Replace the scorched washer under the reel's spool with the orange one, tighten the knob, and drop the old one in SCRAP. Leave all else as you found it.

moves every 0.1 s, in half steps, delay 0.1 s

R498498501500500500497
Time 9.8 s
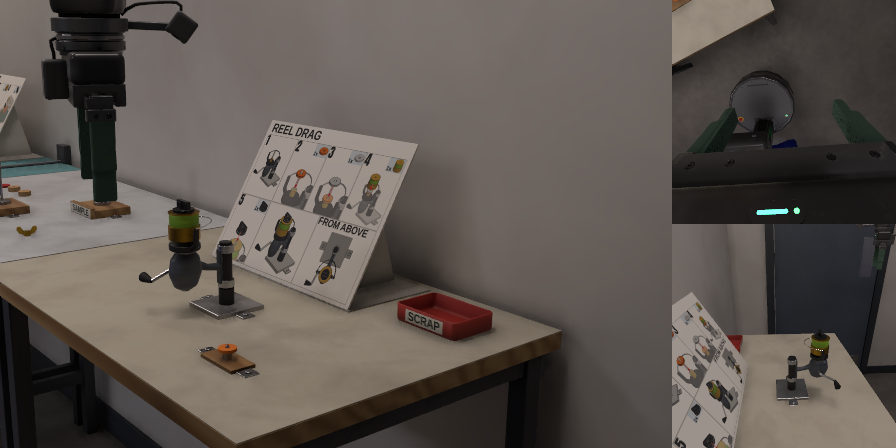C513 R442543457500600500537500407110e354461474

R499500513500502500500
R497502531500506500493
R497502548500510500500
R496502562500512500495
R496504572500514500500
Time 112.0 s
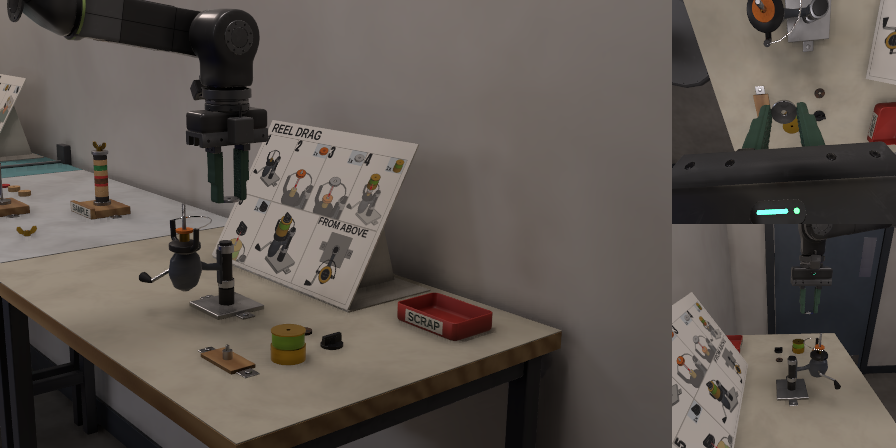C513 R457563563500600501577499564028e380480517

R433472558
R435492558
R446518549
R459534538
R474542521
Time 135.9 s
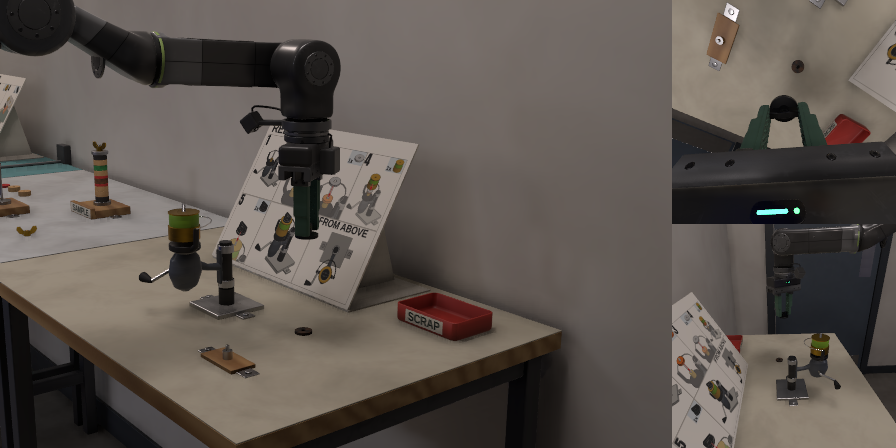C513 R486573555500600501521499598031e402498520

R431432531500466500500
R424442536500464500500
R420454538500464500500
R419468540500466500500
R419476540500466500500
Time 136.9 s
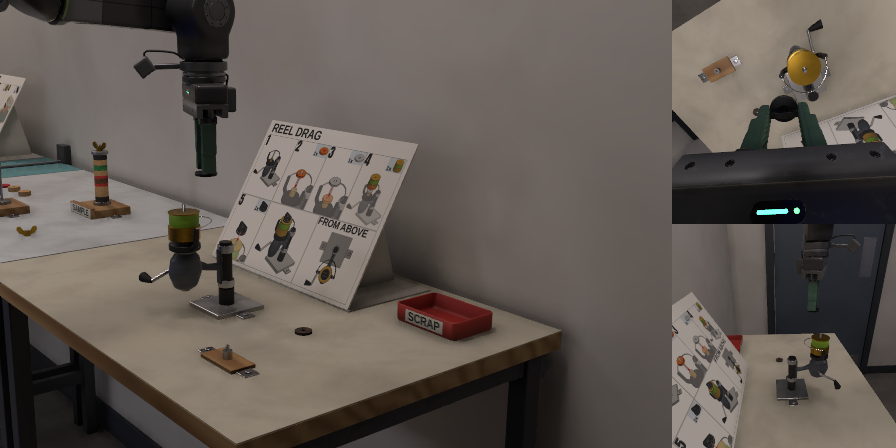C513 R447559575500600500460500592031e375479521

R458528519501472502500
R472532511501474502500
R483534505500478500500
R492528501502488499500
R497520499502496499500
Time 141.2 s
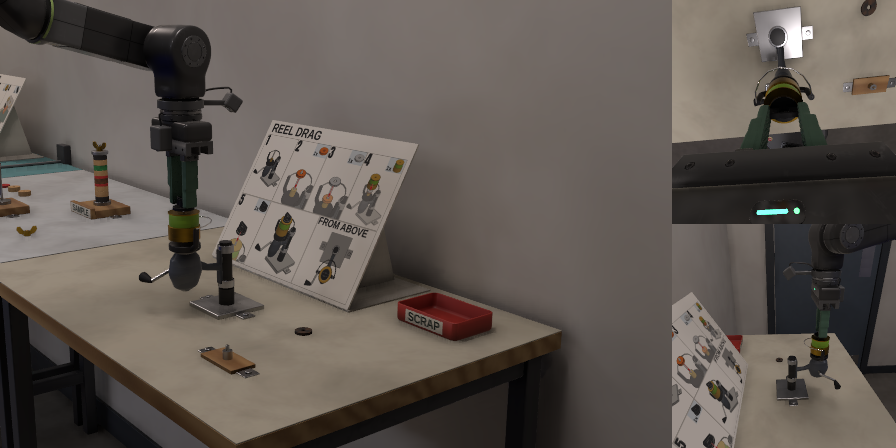C513 R441573578500600500547500412031e373480524

R497500499500598500500
R499500498500598500500
R499500498500598500500
R499500498500598500500
R499500498500594500500
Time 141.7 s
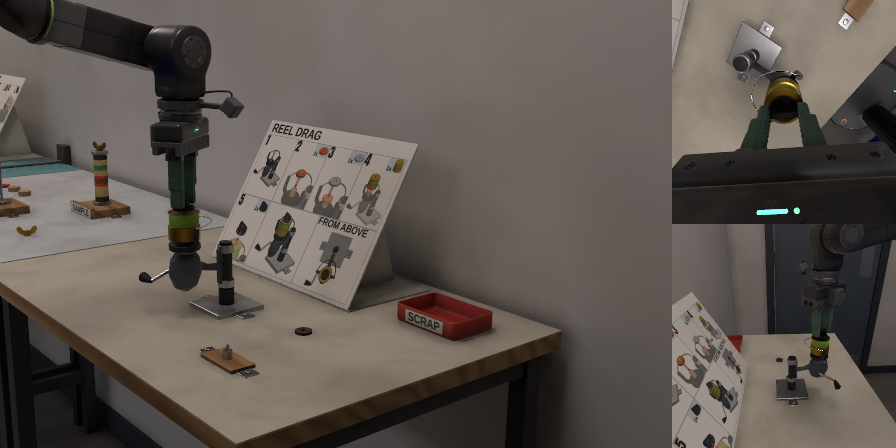C513 R441573578500600500460500408031e373480524

R499500496500578500500
R499500496500556500500
R499500496500530500500
hold
hold
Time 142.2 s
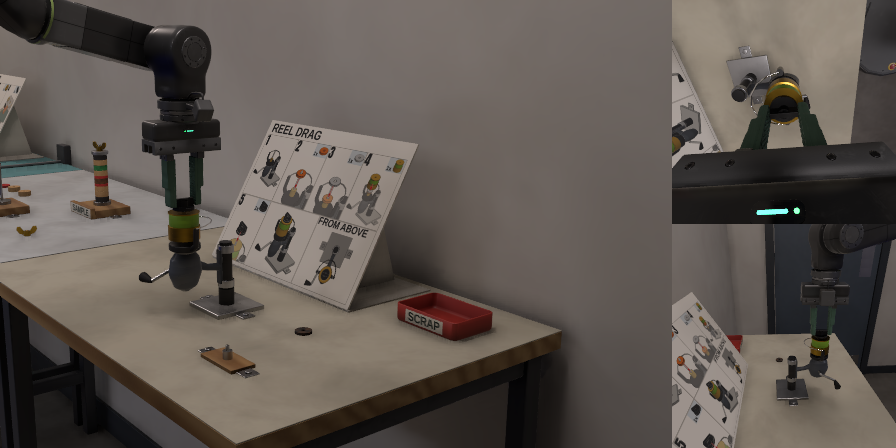C513 R440573578500600500419500441031e373480524

hold
R499498496500500500515
R499498496500500500511
hold
hold
hold
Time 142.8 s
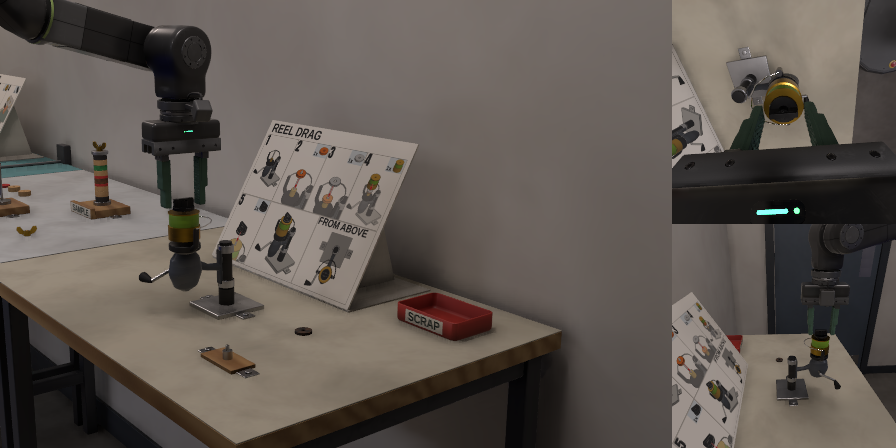C513 R440573578500600500419499441042e373480524

hold
R497498499500496500500
R497498499500480500500
R499498498500458500500
R499498498500432500500
R499498496500414500500
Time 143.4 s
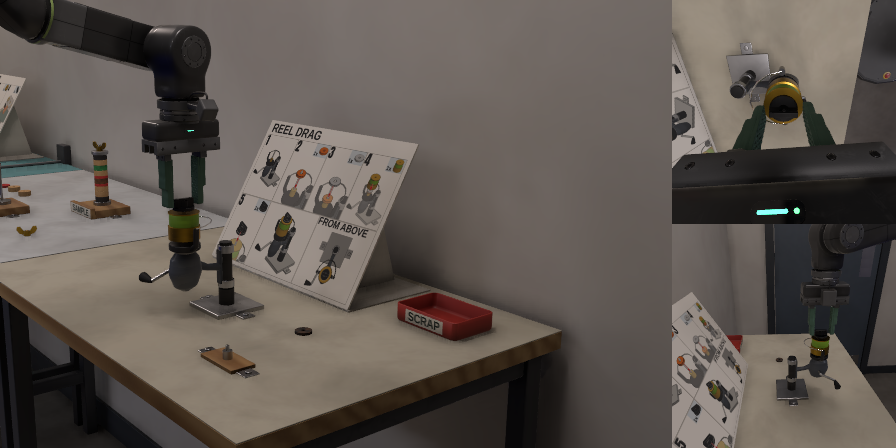C513 R440573578500600500429499430042e373480524

R499498496500404500500
R499498496502402499500
R499498498502402499500
R499496498500402500500
R499498498500402500500
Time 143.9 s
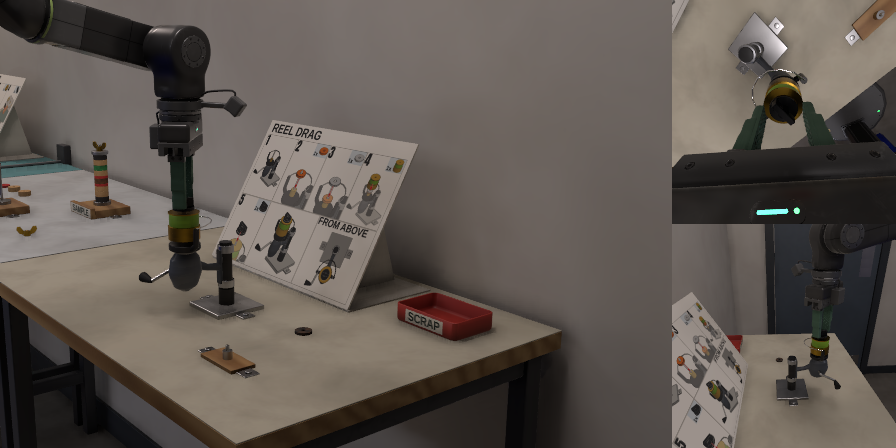C513 R441573578500600500516500401042e373480524

R499498498500402500500
R499498496500402500500
R499498496500404500500
R499498496500404500500
R499498498500402500500
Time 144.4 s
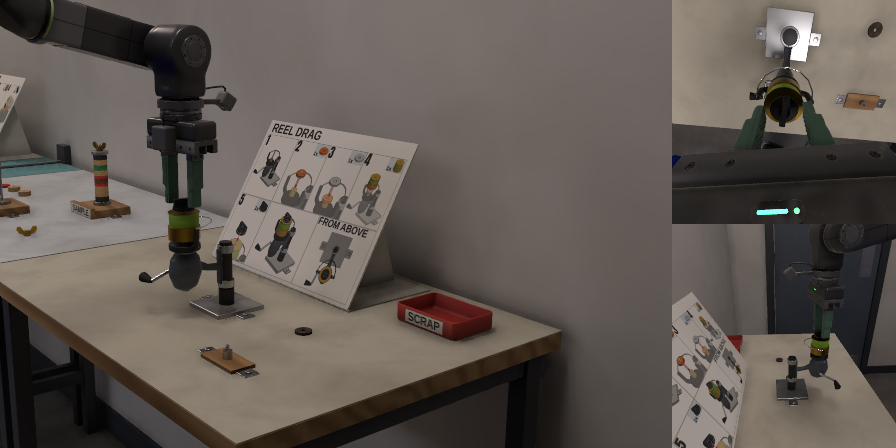C513 R441573578500600500587500451042e373480524

R499498498500402500500
R497498499500402500500
R497498497502402499500
R499498496502402499500
R499498496500402500500
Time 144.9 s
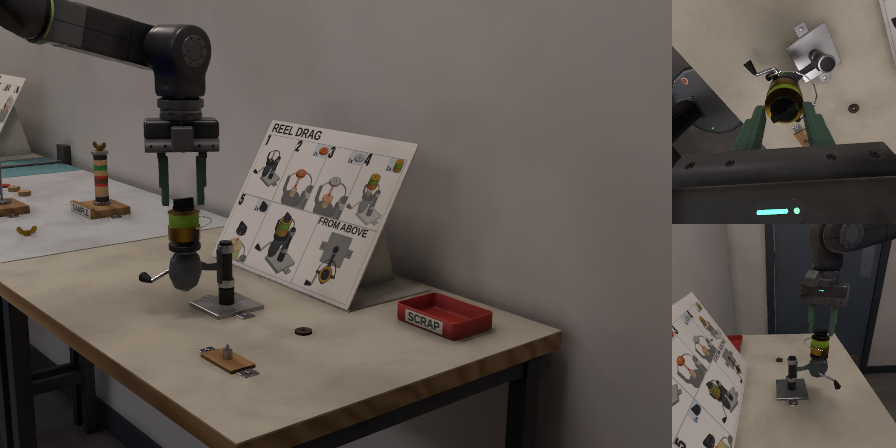C513 R440573578500600500592500539042e373480524

R499500498500402500500
R499500498500402500500
R499498498500402500500
R499498498502404499500
R499498496502404499500
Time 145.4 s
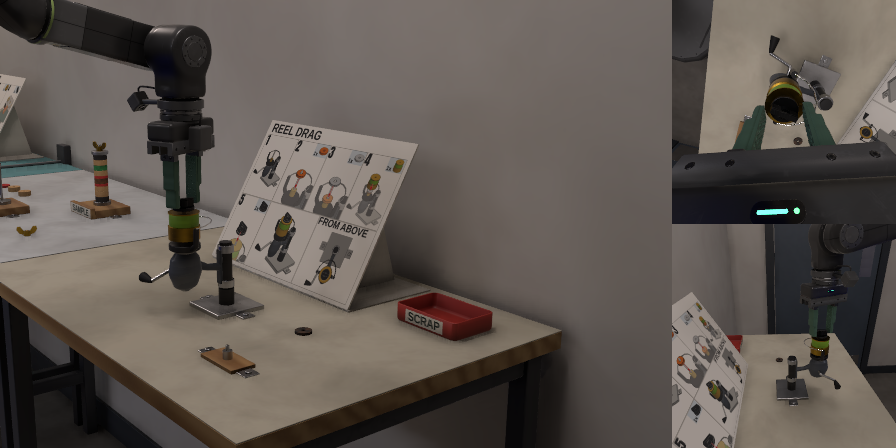C513 R440573578500600500526500597042e373480524

R499498496500402500500
R499498498500404500500
R499498498500422500500
R499498496500444500500
R499498496502470499500
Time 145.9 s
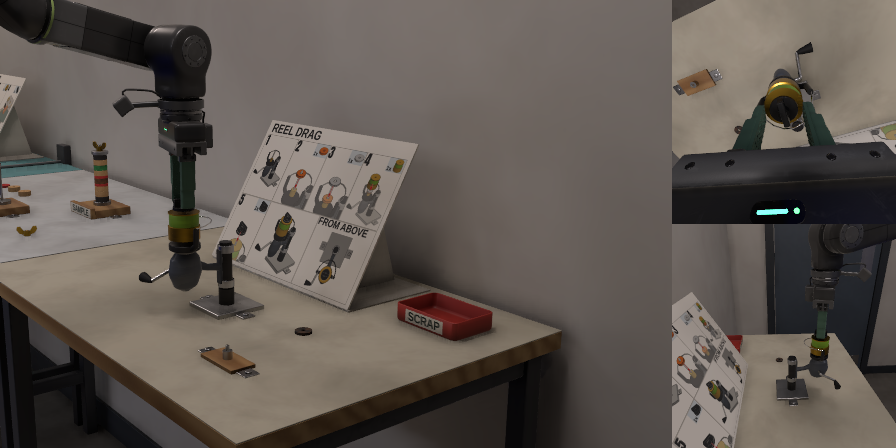C513 R440573578499600500448500586042e373480524

hold
R499498498
hold
R499498498500500500460
R499498498500500500460
R499498496500500500460
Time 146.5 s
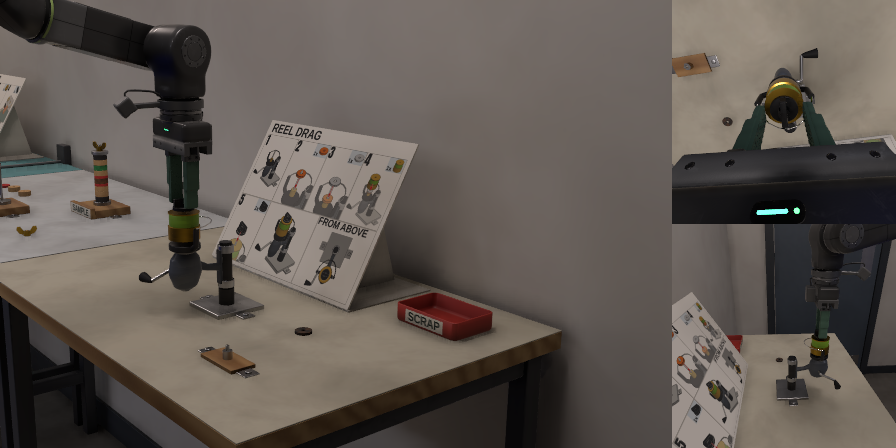C513 R440573578500600500441500581042e373480524

hold
hold
hold
R499498498500500500464
hold
R499498498500504500500
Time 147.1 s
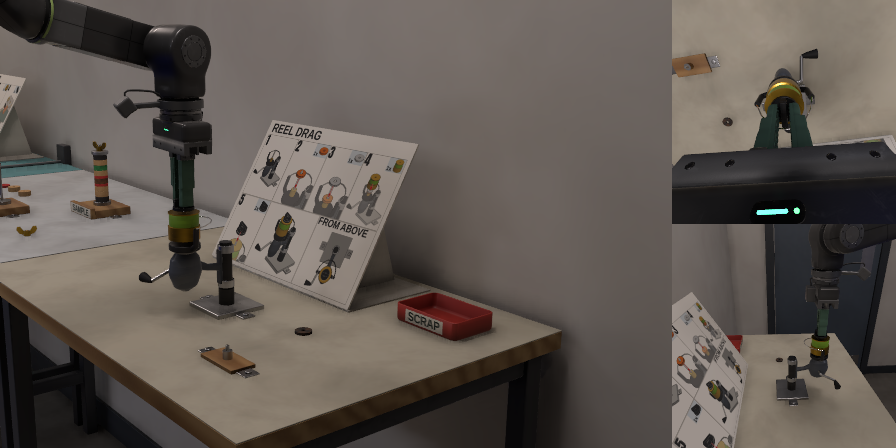C513 R440573578499600500441500581012e373480524

R499498498500520500500
R499498498500542500500
R499498498500568500500
R499498498500586500500
R499498498500596500500
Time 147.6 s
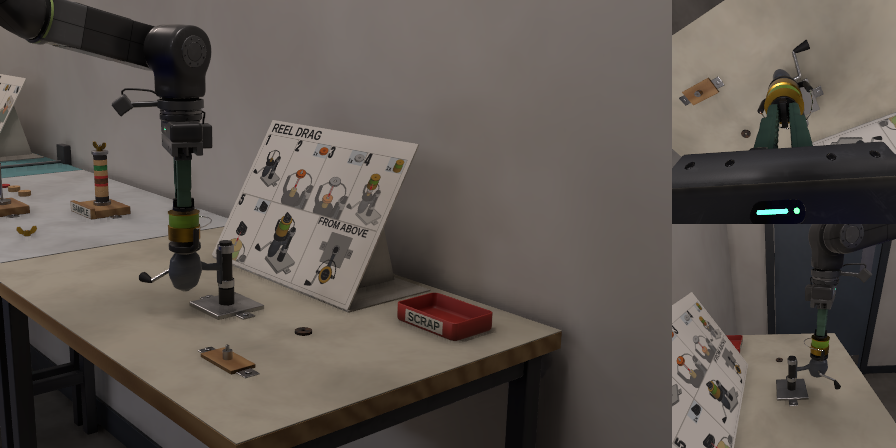C513 R440573578499600500484499599012e373480524

R499498498500598500500
R499498498500598500500
R499498498500598500500
R499498498500598500500
R499498496500598500500
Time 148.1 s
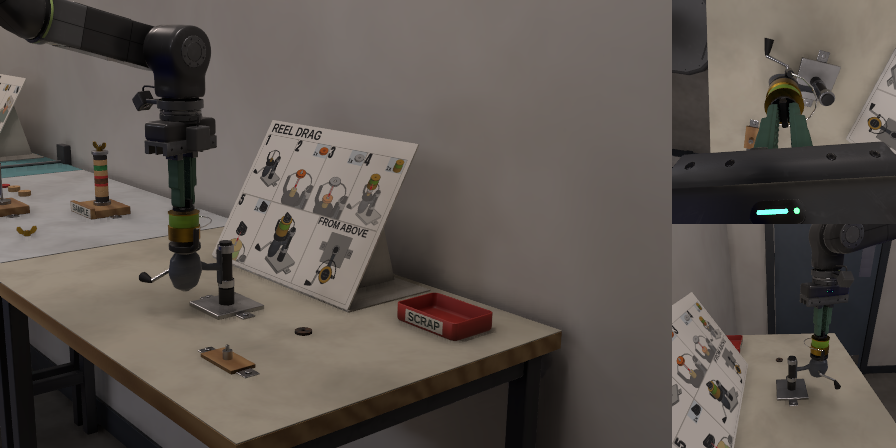C513 R441573578500600501568500573012e373480524

R499498496500598500500
R499498496500598500500
R499498496500598500500
R499498496500598500500
R499498496500598500500
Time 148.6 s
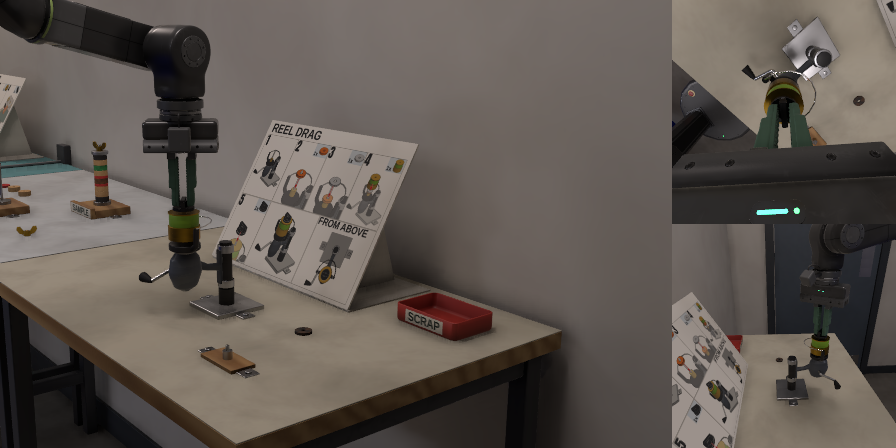C513 R441573578501600500600499492012e373480524

R499498496500598500500
R499500496500598500500
R497500497500598500500
R497500497501598502500
R497500497501596502500
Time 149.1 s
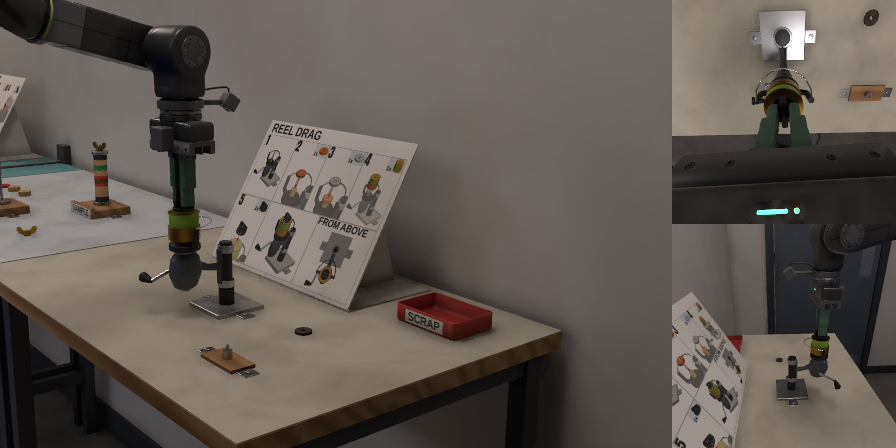C513 R441573578501600500555500416012e373480524

R497500497500596500500
R497500497500598500500
R497500497501598502500
R497500497500598500500
R497500497500598500500
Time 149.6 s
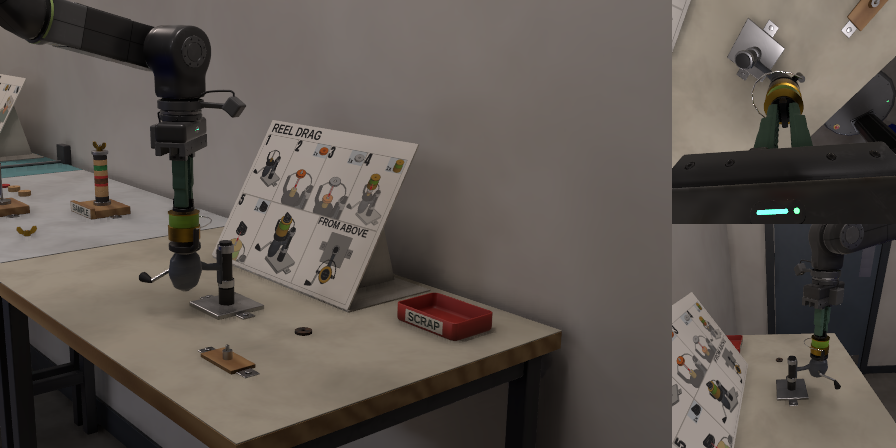C513 R441573578500600499469500405012e373480524

R497500499500594500500
R497500499501578502500
R497500499501558502500
R497498499500532500500
hold
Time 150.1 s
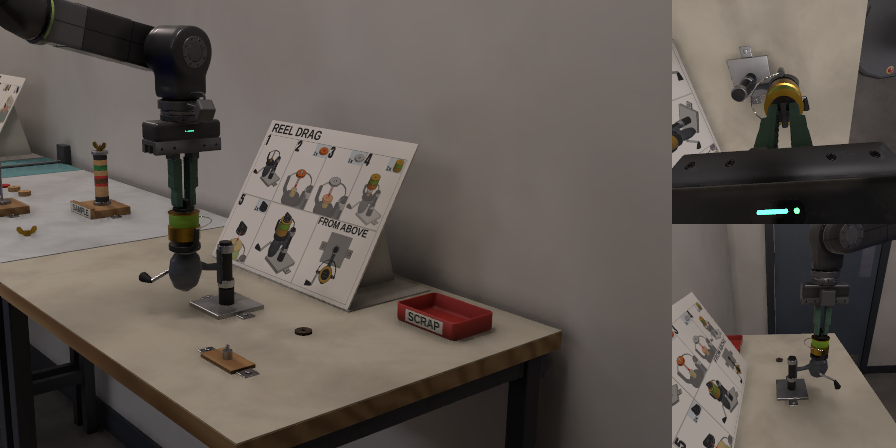C513 R441573578500600499419499441012e373480524

hold
hold
R497498499500498500530
hold
hold
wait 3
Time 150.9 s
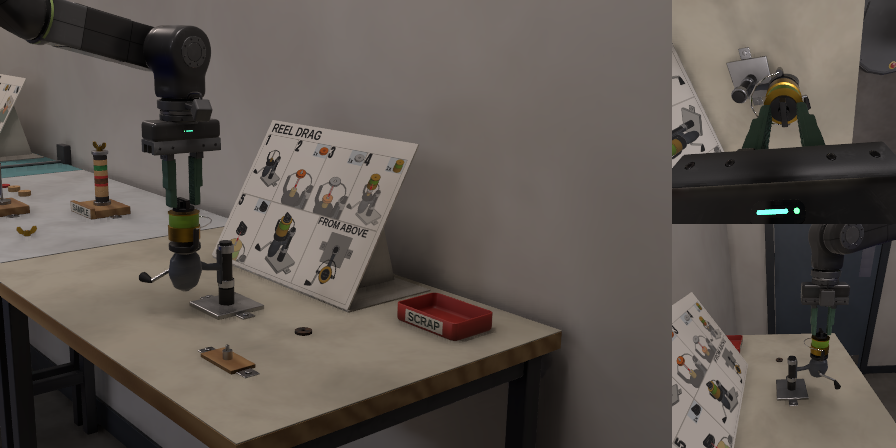C513 R440573578500600499419499441042e373480524

R499498496502496499500
R499498496502480499500
R499496496500460500500
R499498498500434500500
R499498498500412500500
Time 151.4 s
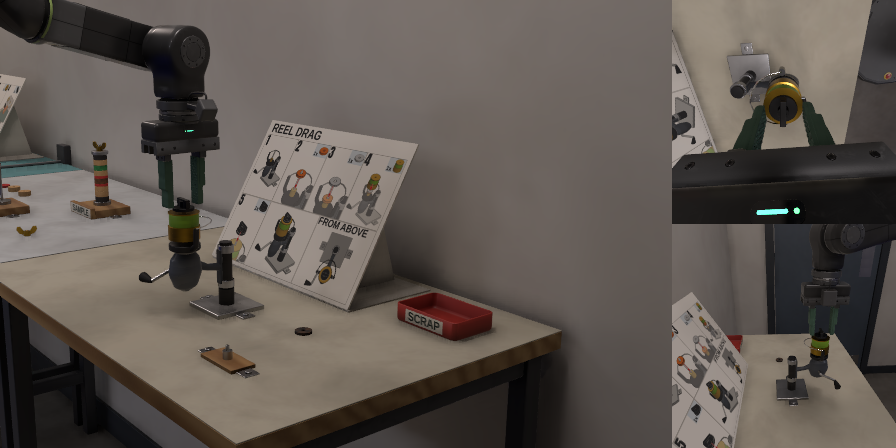C513 R440573578500600499433500426042e373480524

R499498498500404500500
R499498498500402500500
R499498496500402500500
R499498496500402500500
R499498496500402500500
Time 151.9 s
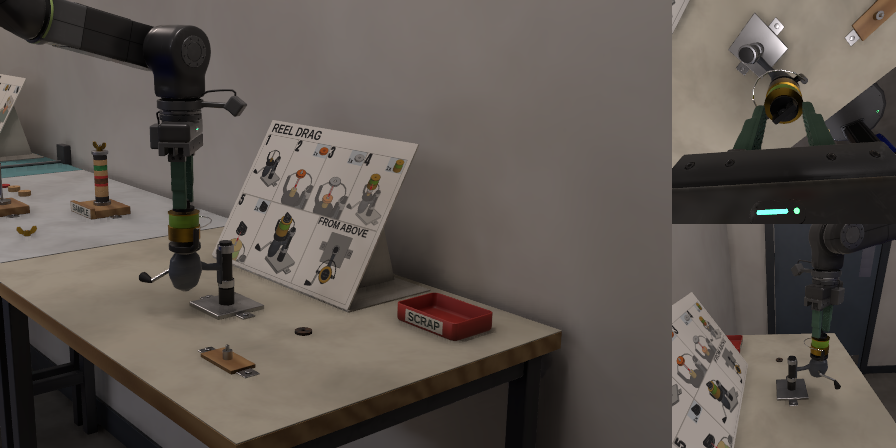C513 R441573578500600500516500401042e373480524

R499498498500402500500
R499498498500402500500
R499498498500402500500
R499498498500402500500
R499498496500404500500
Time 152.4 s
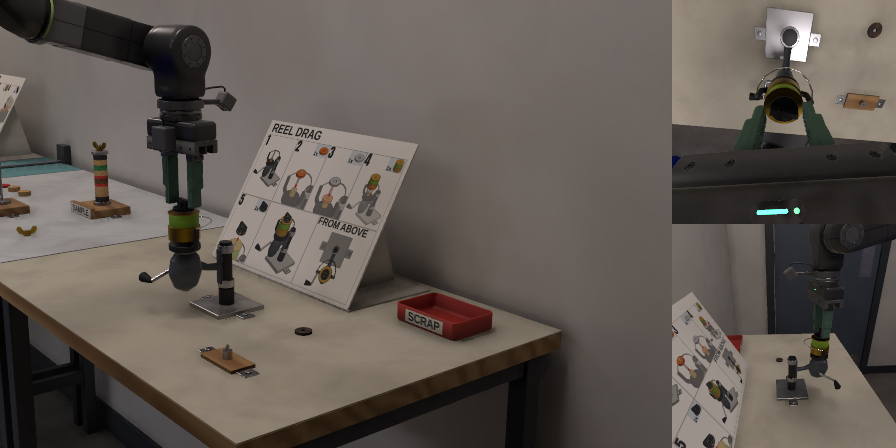C513 R441573578500600500588500452042e373480524

R499498496500404500500
R499498496500402500500
R499498498500402500500
R499500498500402500500
R497500499500402500500
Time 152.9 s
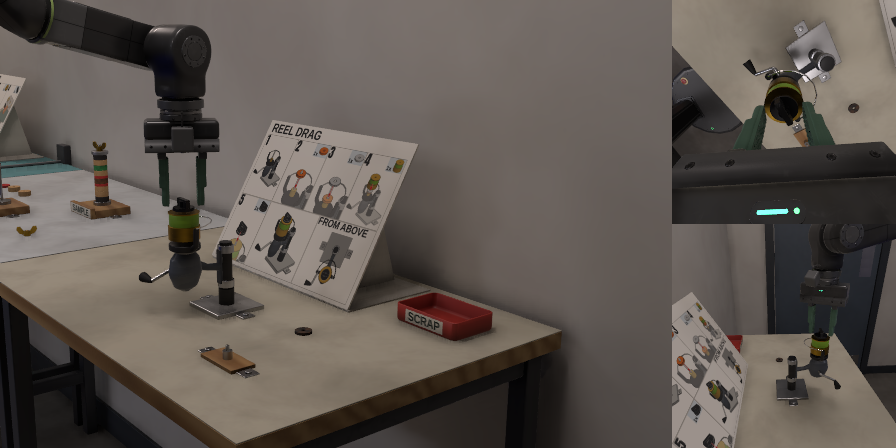C513 R441573578500600500592500539042e373480524

R497498497500402500500
R499498496502402499500
R499498496502402499500
R499498498500402500500
R499496498500402500500
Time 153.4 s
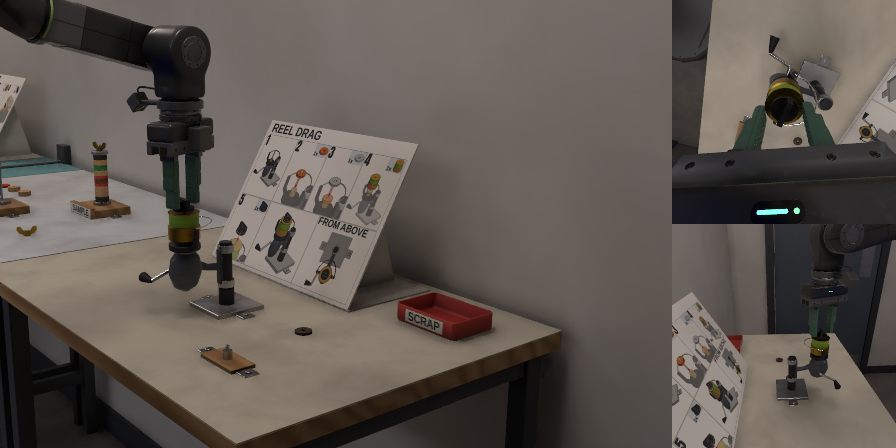C513 R440573578500600500526500597042e373480524

R499498498500404500500
R499498496500406500500
R499500496500422500500
R499498498500444500500
R499498498502470499500
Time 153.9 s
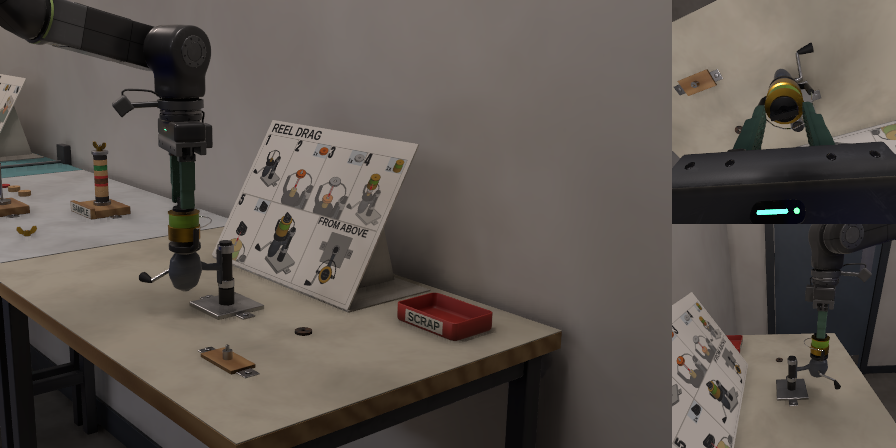C513 R440573578500600500448500586042e373480524

hold
hold
hold
R499498498500500500460
R497498497500500500460
R497498497500500500460
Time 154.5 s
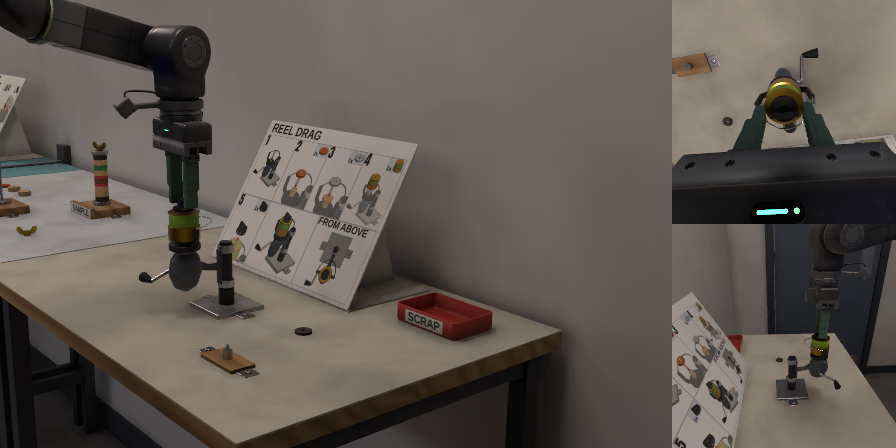C513 R440573578500600500441500581042e373480524

hold
R499498498500500500468
hold
R499498498500512500500
R499498498500530500500
R499498498500554500500
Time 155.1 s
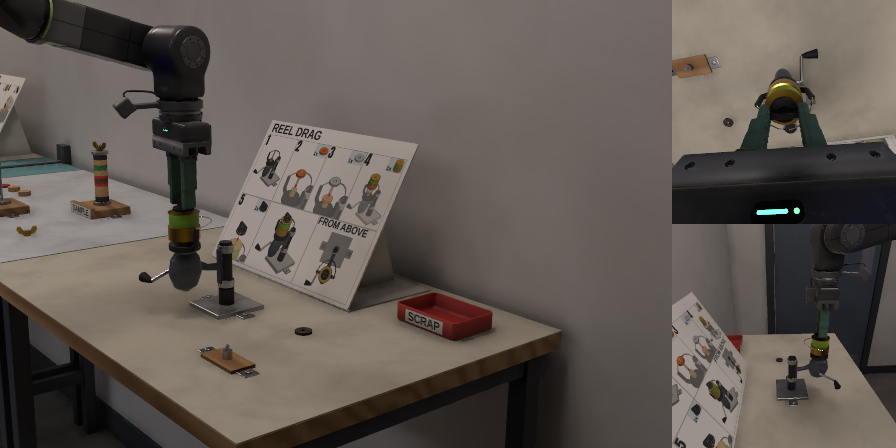C513 R440573578500600500444500583031e373480524

R499498498500578500500
R499498498500592500500
R499498498500598500500
R499498498500598500500
R499498498500598500500
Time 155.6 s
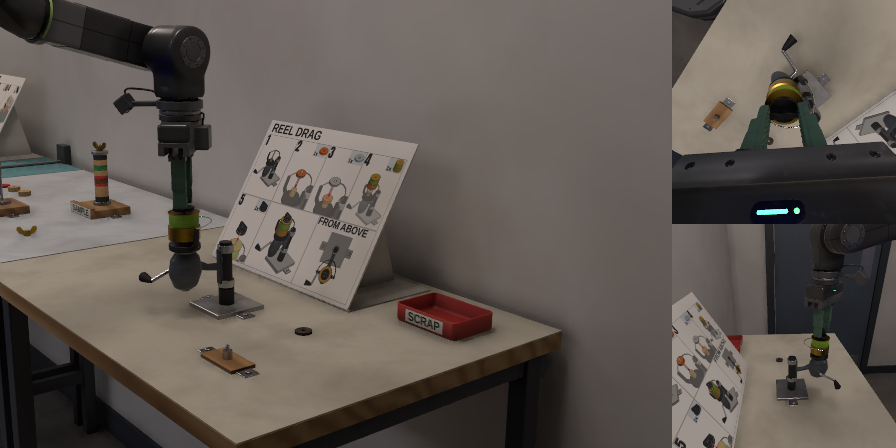C513 R440573578500600500520500598031e373480524

R499498498500598500500
R499498496500598500500
R499498496500598500500
R499498496500598500500
R499498496500598500500
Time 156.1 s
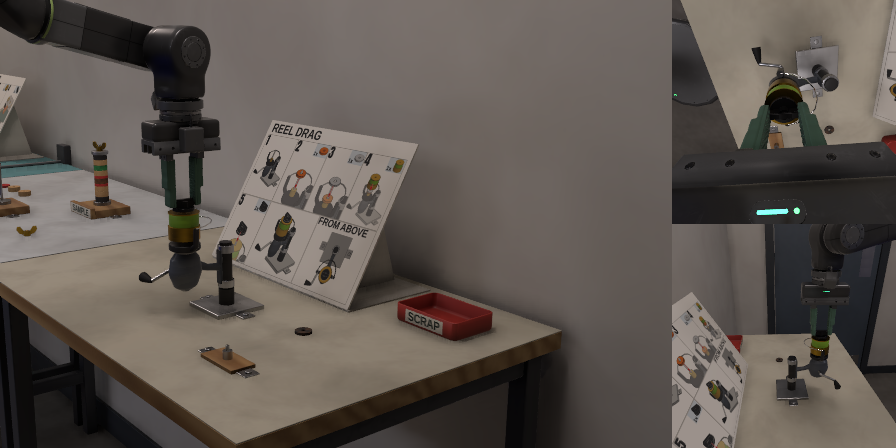C513 R441573579500600500585500553031e373480524

R499498496500598500500
R499498496500598500500
R498498494500598500500
R498498494500598500500
R498498494500598500500
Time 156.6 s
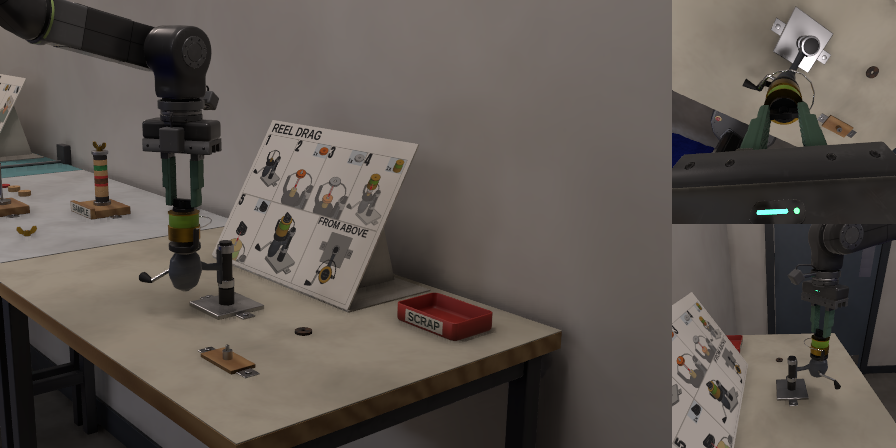C513 R441573578500600500590500457031e373480524

R496498495500598500500
R497498497500598500500
R497498497500598500500
R497498497500598500500
R497498497500598500500
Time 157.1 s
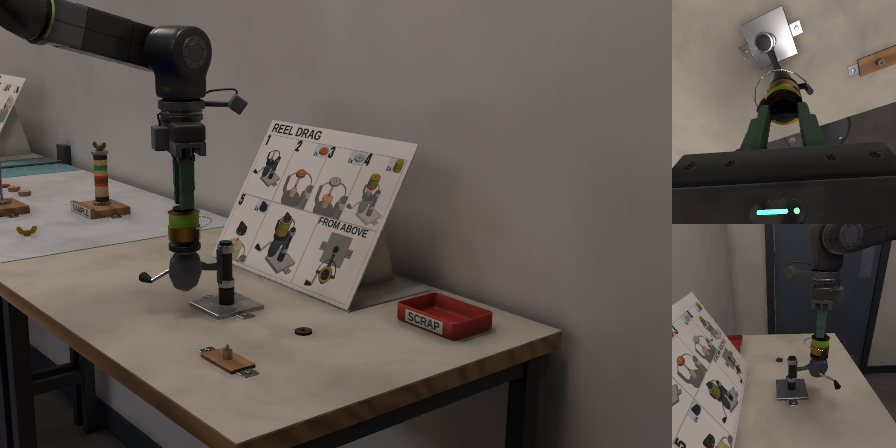C513 R441573578500600500522500402031e373480524

R497498497500598500500
R497498497500596500500
R495498498500596500500
R495498498500588500500
R496498500500568500500
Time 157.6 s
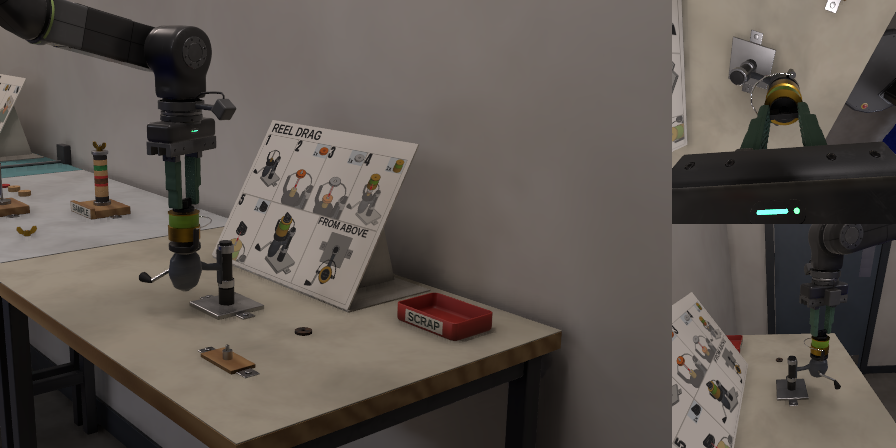C513 R441573578500600500438500422031e373480524

R496498500500542500500
R497498499500520500500
hold
hold
hold
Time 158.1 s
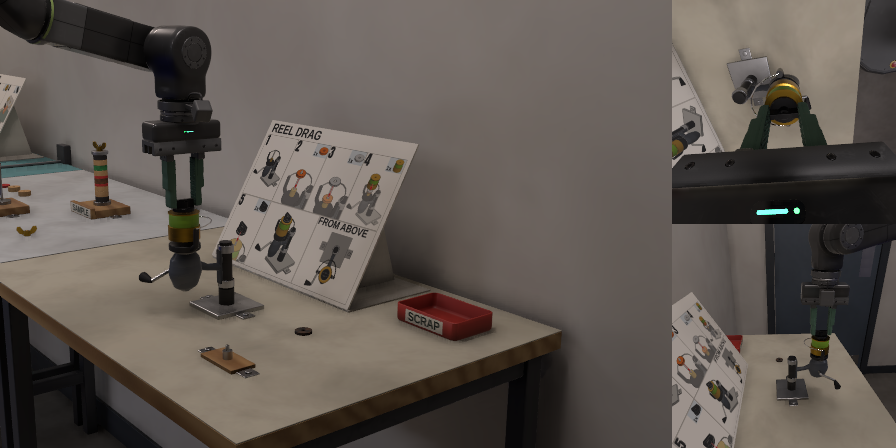C513 R441573578500600500419500442031e373480524

R496498500500498500514
R496498500500498500511
hold
hold
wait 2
R501498497500496500500
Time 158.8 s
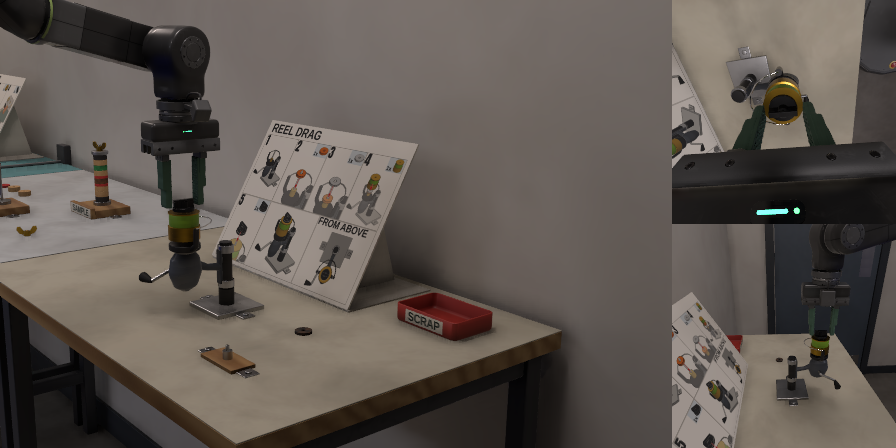C513 R440573578500600500419500441042e373480524

R499498498500480500500
R499498496500458500500
R499500496500432500500
R499498498500414500500
R499498498500404500500
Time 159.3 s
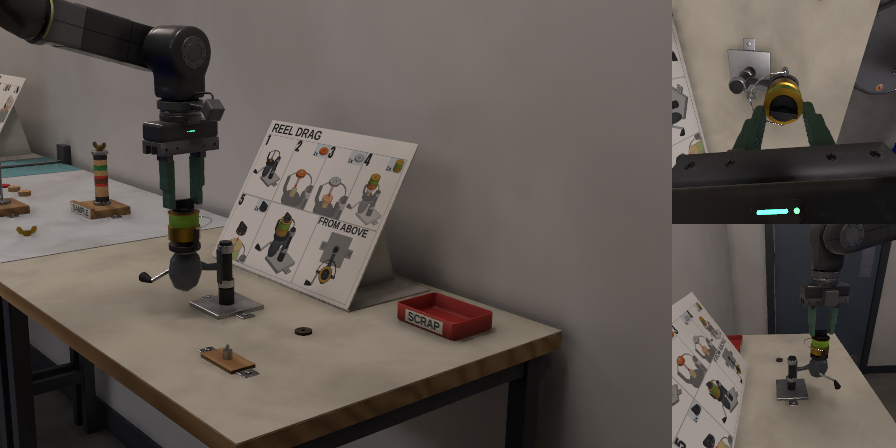C513 R440573578500600499440499420042e373480524

R499498496500402500500
R499498496500402500500
R499498498500402500500
R499498498500402500500
R499498498500404500500
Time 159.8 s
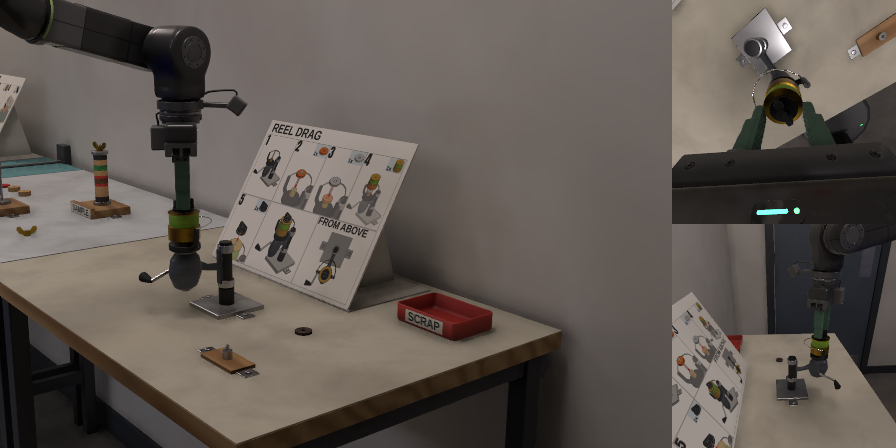C513 R441573578500600499534499406042e373480524

R499498496500404500500
R499498498500402500500
R499498498500402500500
R497498499500402500500
R497498497500402500500
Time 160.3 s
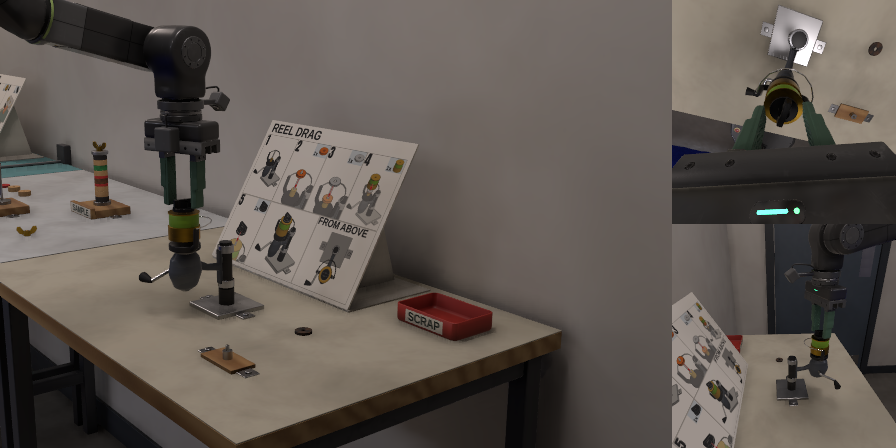C513 R441573578501600500595499468042e373480524

R499498496500402500500
R499498496500402500500
R499498498500402500500
R499498498500402500500
R499498498500402500500
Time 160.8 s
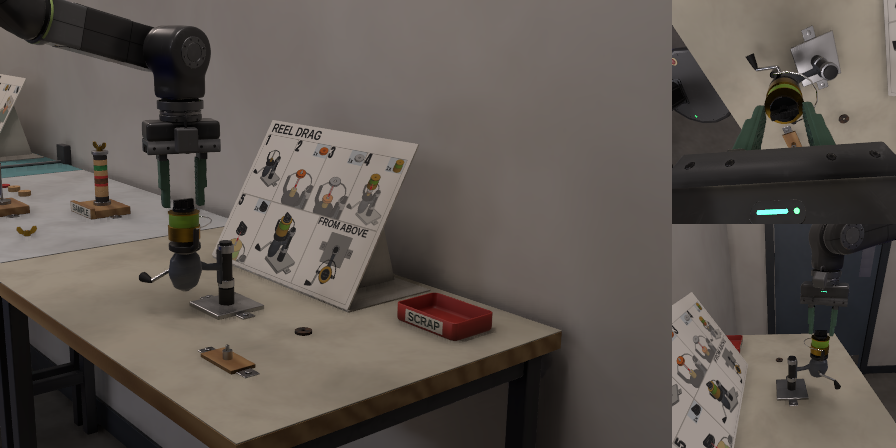C513 R441573578500600500583500555042e373480524

R499498496500402500500
R499498496500404500500
R499498498500404500500
R499498498500402500500
R497500499500402500500
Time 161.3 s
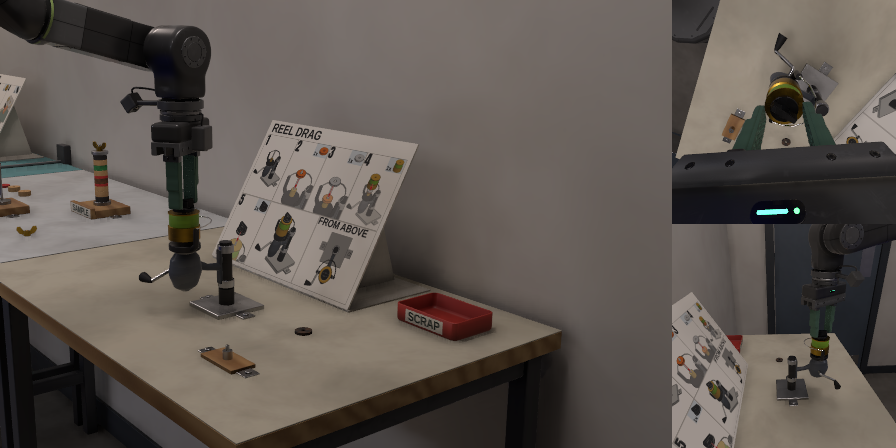C513 R441573578500600500508500600042e373480524

R497500497502406499500
R499498496502422499500
R500498496500444500500
R499498498500470500500
hold
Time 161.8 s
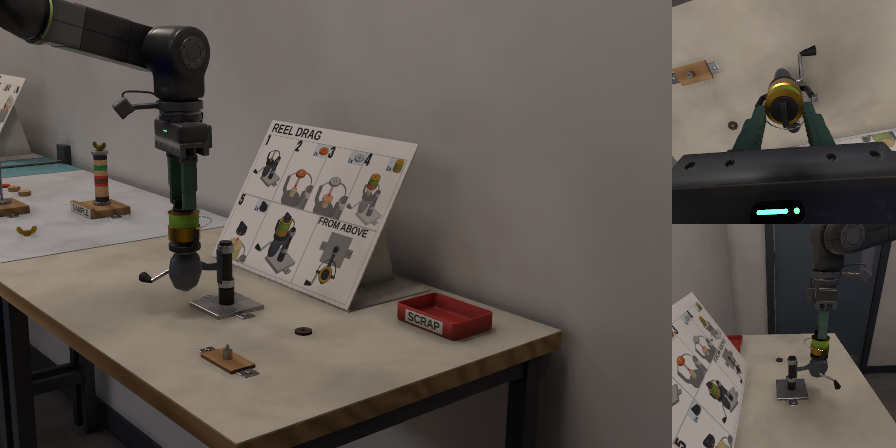C513 R440573578500600500443500582042e373480524

hold
R499498496500500500500
hold
R499498498500500500460
R499498498500500500460
R499498498500500500460
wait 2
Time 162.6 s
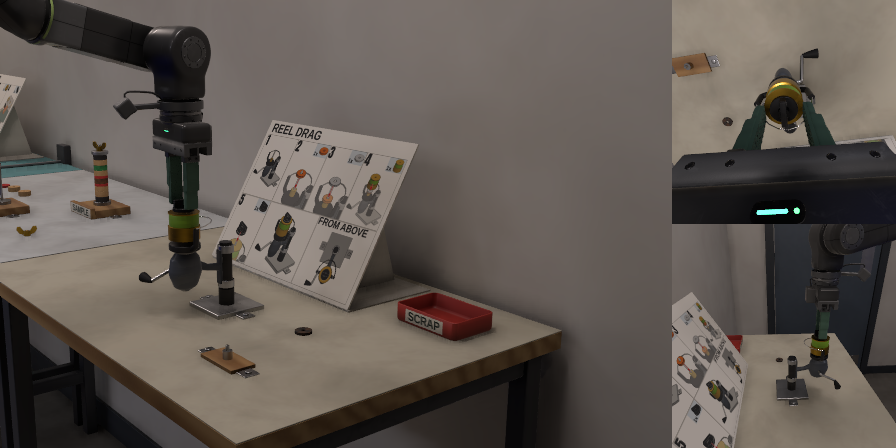C513 R440573578500600500441500581042e373480524

R499498496500500500477
hold
hold
R497498499500504500500
R497498499500520500500
R497498499500542500500
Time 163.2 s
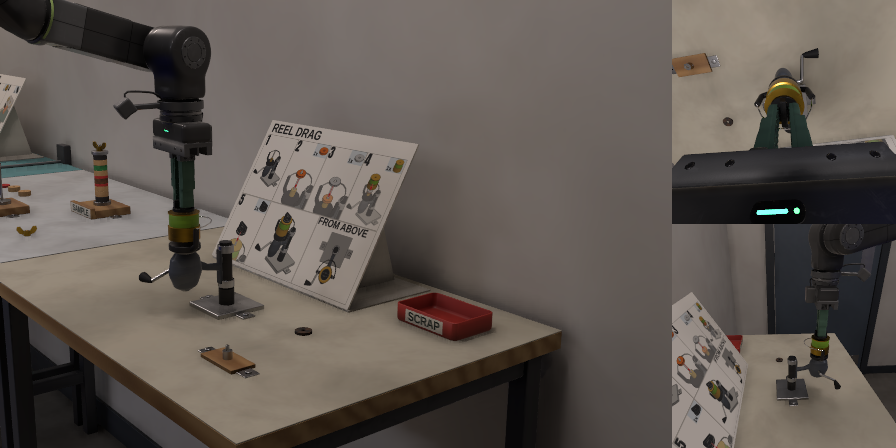C513 R440573578500600500443500582012e373480524

R497498497500568500500
R497500497500586500500
R497500497500596500500
R497500499500598500500
R497498499500598500500
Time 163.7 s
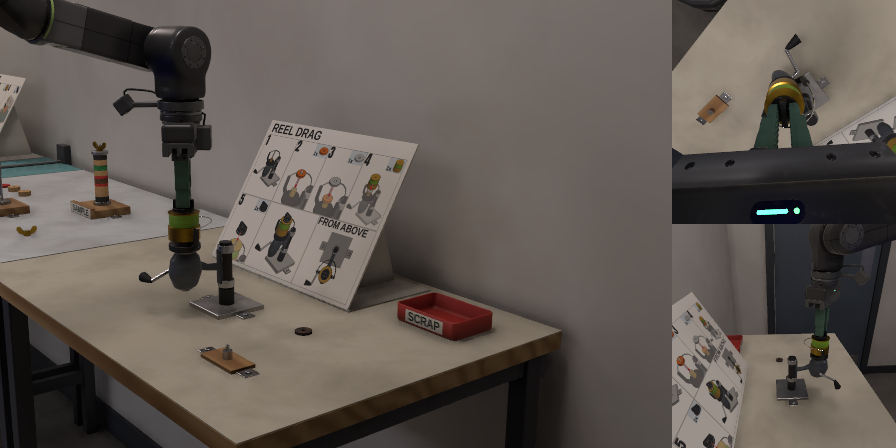C513 R441573578500600500511500599012e373480524

R497498499500598500500
R497498499500598500500
R497498499500598500500
R497498499500598500500
R497498499500598500500
